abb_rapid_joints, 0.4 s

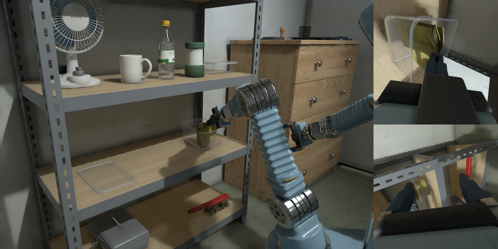R joints -93 34 -64 123 -58 -23 -29, 476 139 525, 62 62 -47, -34 -33 -88, 94. L joints 29 0 19 112 89 -30 -4, 554 457 571, 70 49 -51, 42 30 86, 4. Torso joints 25. Camera -692 465 942, 95 8 -29, 8 -100 0
T_ROB_R: MoveAbsJ [-93.4,34.0,-63.9,122.8,-58.4,-22.7,-28.9], vmax, fine, tool0;
T_ROB_R: g_MoveTo 94.0;
T_ROB_L: MoveAbsJ [28.9,-0.4,19.0,112.4,88.8,-30.5,-4.4], vmax, fine, tool0;
T_ROB_L: g_MoveTo 4.2;
Set_torso [24.6];

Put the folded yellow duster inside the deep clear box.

T_ROB_L: MoveAbsJ [29.9,8.9,18.7,98.9,107.7,-32.7,-26.2], vmax, fine, tool0;
T_ROB_L: g_MoveTo 0.0;
